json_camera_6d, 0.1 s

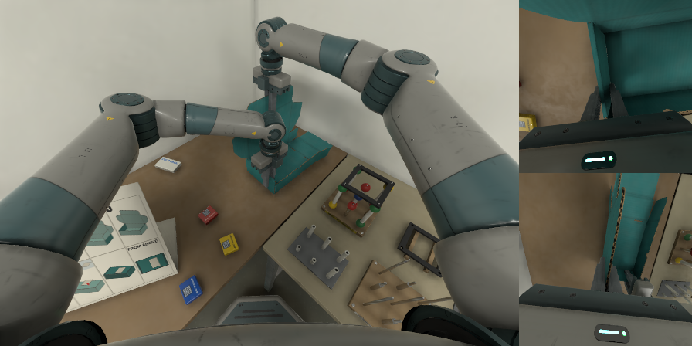R 40 -208 709, 2 65 76, 67 55 -49, 3. L 35 33 735, 0 64 77, 74 -52 43, 21. Base. Head -2 50. Camera 624, 0 -64 -77
{"right": {"position": [0.040, -0.208, 0.709], "rotation": [0.740, -0.520, 0.427, 0.672, 0.553, -0.492], "gripper": 0.003}, "left": {"position": [0.035, 0.033, 0.735], "rotation": [-0.677, -0.565, 0.472, 0.736, -0.521, 0.433], "gripper": 0.021}, "base": [0.000, 0.000, 0.000], "head": [-0.036, 0.872]}

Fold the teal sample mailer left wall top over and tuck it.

{"right": {"position": [0.042, -0.202, 0.714], "rotation": [0.735, -0.516, 0.440, 0.677, 0.530, -0.511], "gripper": 0.000}, "left": {"position": [0.035, 0.034, 0.736], "rotation": [-0.677, -0.564, 0.473, 0.736, -0.520, 0.433], "gripper": 0.017}, "base": [0.000, 0.000, 0.000], "head": [-0.035, 0.871]}
